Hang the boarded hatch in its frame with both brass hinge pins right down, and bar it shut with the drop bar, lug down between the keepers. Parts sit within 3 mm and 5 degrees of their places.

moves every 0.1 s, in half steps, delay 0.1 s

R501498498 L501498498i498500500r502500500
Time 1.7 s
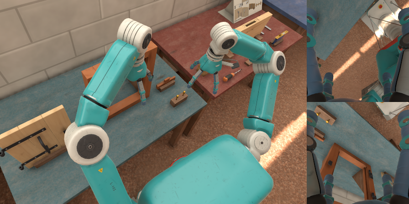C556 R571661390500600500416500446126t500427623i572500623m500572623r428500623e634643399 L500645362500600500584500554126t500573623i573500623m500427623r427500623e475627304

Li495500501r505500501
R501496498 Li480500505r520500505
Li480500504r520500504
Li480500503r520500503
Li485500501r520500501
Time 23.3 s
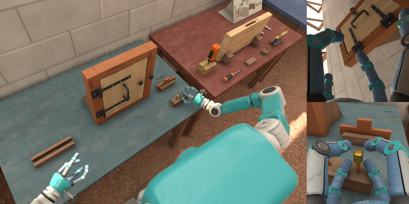C556 R578753439422514561551570550029t500479623i521500623m500521623r479500623e665691392 L450721317552508585496600492126t500574623i535500623m500425623r495500622e431656236

L493498483500502500500
hold
L500496500
hold
hold
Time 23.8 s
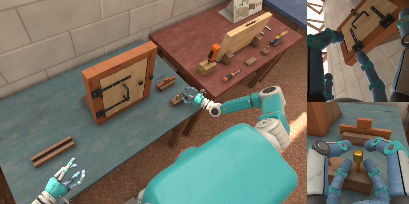C556 R578753439422514561551570550029t500479623i521500623m500521623r479500623e665690392 L448721314553509584496600492126t500574623i535500623m500425623r495500622e432655234

hold
L499498502
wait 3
R503498499
R504498498
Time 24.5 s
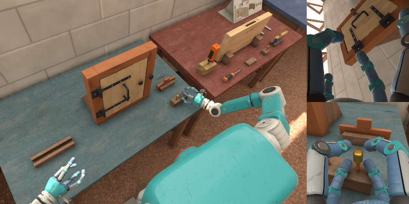C556 R578753439422514561551570550029t500479623i521500623m500521623r479500623e665690392 L448722314553509584496600492126t500574623i535500623m500425623r495500622e431655234

hold
hold
hold
Rt500505500i496500500m500496500r504500500
hold
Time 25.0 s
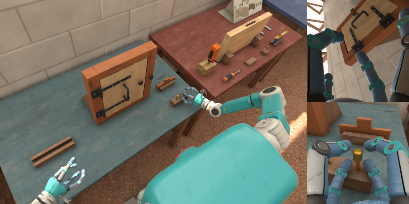C556 R578753439422514561551570550029t500479623i521500623m500521623r479500623e665690392 L448722314553509584496600492126t500574623i535500623m500425623r495500622e431655234

Rt500505500i496500500m500496500r504500500
Rt500505500i496500500m500496500r504500500
Rt500505500i496500500m500496500r504500500
Rt500505500i495500500m500495500r505500500
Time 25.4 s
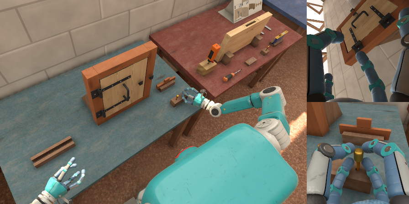C556 R578753439422514561551570550018t500485623i517500623m500517623r483500623e665690392 L448722314553509584496600492126t500574623i535500623m500425623r495500622e431655234

Rt500500499i500500499m500499500r505500500
Rt500499499i500500499m500500499r505500500
Rt500505498i494500498m500494498r504500498
Rt500507498i492500497m500492497r505500496
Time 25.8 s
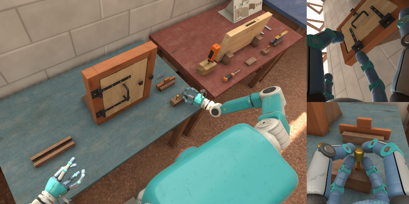C556 R578753439422514561551570550018t500485623i517500623m500516623r487500624e665690392 L448722314553509584496600492126t500574623i535500623m500425623r495500622e431655234

Rm500493498r504500497
Rt500505498i493500497
Rt500504498m500493497
hold
hold
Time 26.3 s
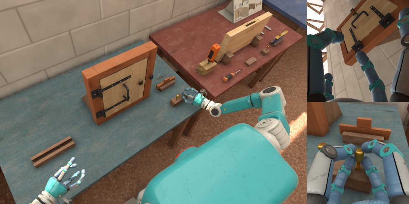C556 R578753439422514561551570550015t500487623i516500623m500515624r487500623e665691392 L448722314553509584496600492126t500574623i535500623m500425623r495500622e431655234

R500474500
R500448500
R501428498e520448506
R499416497
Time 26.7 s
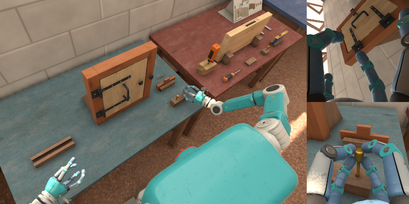C556 R578746439422514561551570550015t500487623i516500623m500515624r487500623e667687392 L448722314553509584496600492126t500574623i535500623m500425623r495500622e431655234

R490410493 L500498500
R476414486
R452424474
R431438462
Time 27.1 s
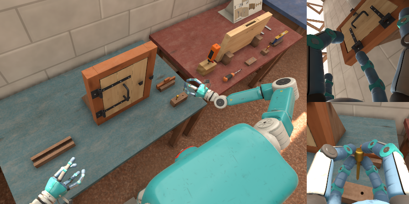C556 R573726436422514561551570550015t500487623i516500623m500515624r487500623e670674394 L448722314553509584496600492126t500574623i535500623m500425623r495500622e431655234

R420444457e460498526
R417446458e451502529
R417446458e442504531
R417446458e437502532
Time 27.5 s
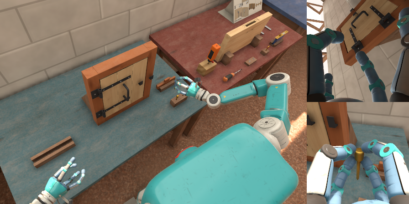C556 R557716428422514561551570550015t500487623i516500623m500515624r487500623e663674398 L448722314553509584496600492126t500574623i535500623m500425623r495500622e431655234

R419448456
R419448456
R419448456
R417446458
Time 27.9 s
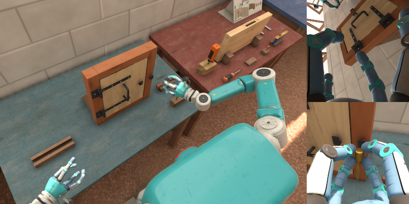C556 R539706419422514561551570550015t500487623i516500623m500515624r487500623e648675405 L448722314553509584496600492126t500574623i535500623m500425623r495500622e431655234

R417446458
R419448456t500505498i492501497r503500499
R420446454
R420444454i492501496m499492496
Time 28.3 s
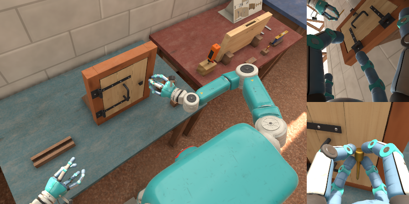C556 R520695409422514561551570550015t500487623i516500623m500515624r487500623e628674409 L448722314553509584496600492126t500574623i535500623m500425623r495500622e431655234

R420446454i492501496m499492496r504500498
R418446453i491501496m499492496
R417446455t500506497i491501496m499492496
R419446456
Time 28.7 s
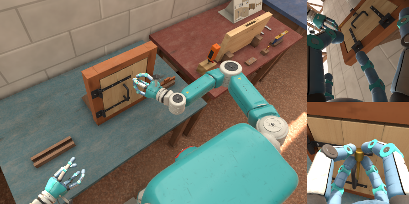C556 R502684399422514561551570550014t500487624i516500623m500515623r487500623e606671408 L448722314553509584496600492126t500574623i535500623m500425623r495500622e431655234

R419448459i491501496m499492496
R420454462i491501496m499492496
R424464469i491501496m499492496
R432476480i490501496m499492496
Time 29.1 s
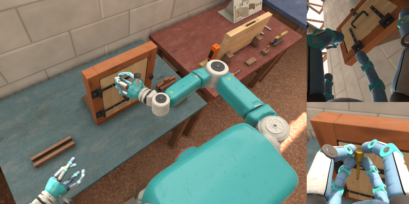C556 R484674391422514561551570550014t500487623i516500623m500515623r487500622e587665401 L448722314553509584496600492126t500574623i535500623m500425623r495500622e431655234

R440486488i490501496m499492496
R446490490i490501496m499492496
R454494493i490501496m499492496
R465494495i490501495m499492496
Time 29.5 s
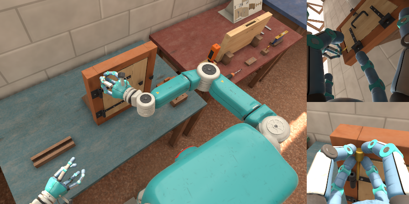C556 R469672388422514561551570550014t500487623i516500623m500515623r487500622e573663392 L448722314553509584496600492126t500574623i535500623m500425623r495500622e431655234

R482496498i490501495m499492496 L501496498
Ri490501495m499492496
R501496498i491501496m499492496
Ri491501496m499492496
Ri491501496m499492497
R500502500504500501500i491501496m499492497
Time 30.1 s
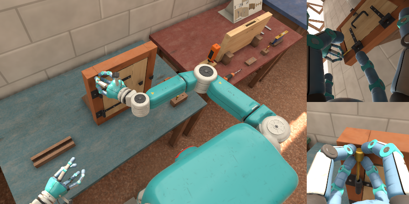C556 R467672388422514561551570550014t500487623i516500623m500515623r487500622e572663391 L448722314553509584496600492126t500574623i535500623m500425623r495500622e431655234

R497508501509500501500i491501496m499492497
R497510501507500500500i491501496m499492496
R498508499i491501496m499492496
R501504498i491501496m499492496
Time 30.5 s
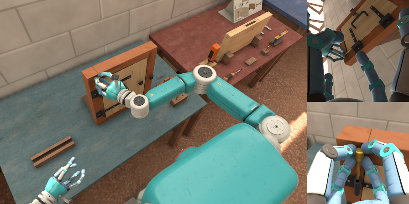C556 R466674389422511561551568553014t500488623i516500623m500515623r487500622e571664390 L448722314553509584496600492126t500574623i535500623m500425623r495500622e431655234

R501500498i491501496m499492496
Ri491501496m499492496
Ri491501496m499492496
Ri491501496m499492496
R501502498501500498500i491501496m499492496
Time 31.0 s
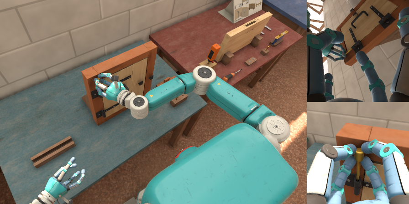C556 R466675389422511561551568553014t500487623i516500623m500515623r487500622e571664390 L448722314553509584496600492126t500574623i535500623m500425623r495500622e431655234

R500510500499500497500i491501496m499492496
R500520500i491501496m499492497
R501528498i491501496m499492497
R502532497i491501496m499492497
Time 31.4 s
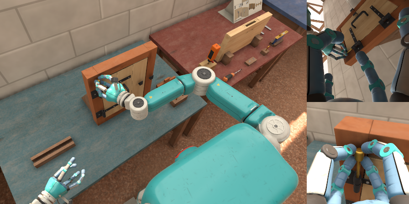C556 R466679389422512561552567553014t500488623i516500623m500515623r487500622e571665390 L448722314553509584496600492126t500574623i535500623m500425623r495500622e431655234

R501530498i491501496m499492496
R501530498i491501496m499492496
R501524498i491501496m499492496
R503512499i491501496m498492496
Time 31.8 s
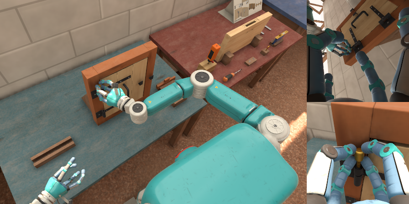C556 R466686389422512561552567553014t500488623i516500623m500515623r487500622e571670389 L448722314553509584496600492126t500574623i535500623m500425623r495500622e431655234

Ri491501496m498492496
R501496498i491501496m498492496r504500498
Ri491501496m498492496
Rt500504498i493501497m499494498r503500499
R501498498t500501499i498500499m500498499r501500499
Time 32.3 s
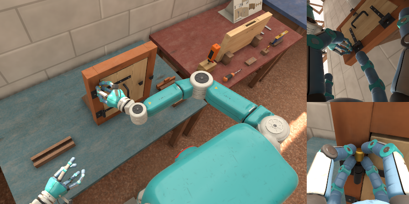C556 R466687389422512561552567553014t500487623i516500623m500515623r487500622e571671389 L448722314553509584496600492126t500574623i535500623m500425623r495500622e431655234

R502498497t500499500i501500500m500501500r499500500
R512496489t500498500i502500500m500502500r498500500
R528494480t500497500i503500500m500503500r496500500
R555494477t500496500i504500500m500504500r495500500
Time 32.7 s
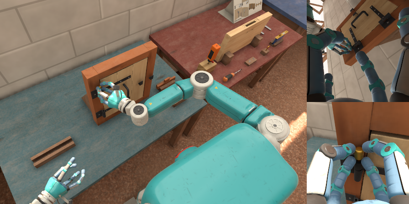C556 R468687387422512561552567553018t500486623i518500623m500517623r486500622e571671389 L448722314553509584496600492126t500574623i535500623m500425623r495500622e431655234

R577500483t500491500i507500500m500507500r492500501
R588516507i504500500m500505500r493500501
R591530534497502501500
R592536546496502502500
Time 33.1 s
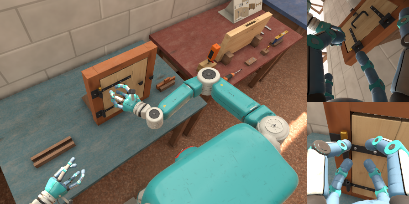C556 R484690386422512561552568552032t500477623i523500623m500523623r478500623e581673396 L448722314553509584496600492126t500574623i535500623m500425623r495500622e431655234

R592536546m500501500
R591538544497500501500r499500500
R593540542
R592544539
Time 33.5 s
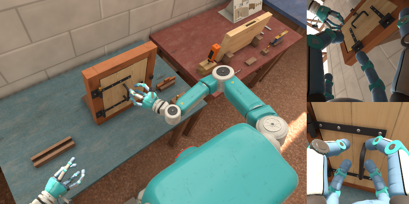C556 R505699397422513561552569550034t500476623i523500623m500524623r477500623e601676405 L448722314553509584496600492126t500574623i535500623m500425623r495500622e431655234

R589548537499500502500
R587554533
R586556530
R586558530
